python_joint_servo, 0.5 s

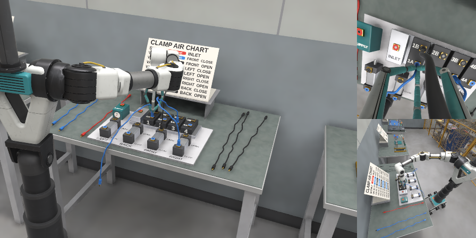R joints 77 40 -80 55 -95 87 -55, 652 -289 950, -5 6 -100, -36 -93 -4, 2, tips 0 -9 198, 5 3 198, -5 6 199. Torso joints 457. Base. Camera -934 -678 1803, 86 14 -48, 18 -98 5
arm.servo_j([1.336, 0.697, -1.402, 0.963, -1.660, 1.511, -0.953])
arm.gripper.move(0.002)
arm.move_thumb(0.000, -0.009, 0.198)
arm.move_index(0.005, 0.003, 0.198)
arm.move_middle(-0.005, 0.006, 0.199)
torso.move(0.457)
base.move(0.000, 0.000, 0.000)

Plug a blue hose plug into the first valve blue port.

arm.servo_j([1.343, 0.697, -1.406, 0.974, -1.670, 1.511, -0.940])
arm.gripper.move(0.013)
arm.move_thumb(0.000, -0.012, 0.200)
arm.move_index(0.010, 0.006, 0.199)
arm.move_middle(-0.011, 0.005, 0.200)
